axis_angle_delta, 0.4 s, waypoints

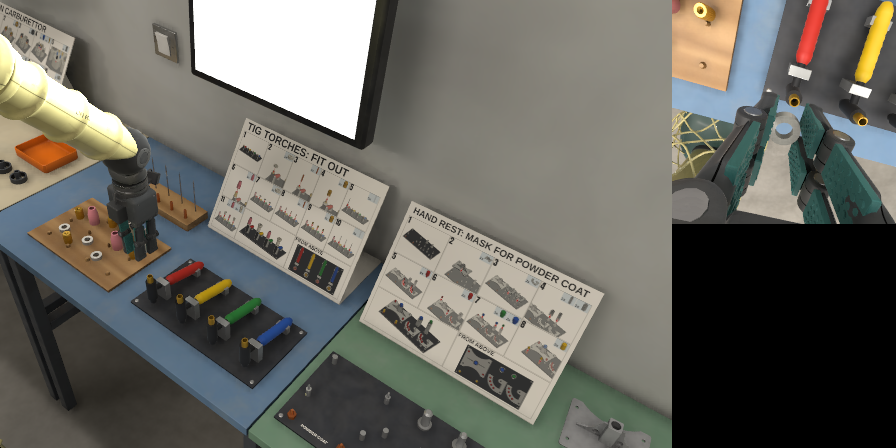R 560 -237 181, 0 1 -100, 0 -100 -1, 22. Base. Camera 21 -1010 1026, 66 39 -64, 57 -81 10

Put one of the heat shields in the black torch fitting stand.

position: 0.0 -1.0 0.0; rotation: -0.95 0.28 0.16 0.4; gripper: 1.9
base: 0.1 0.0 0.0
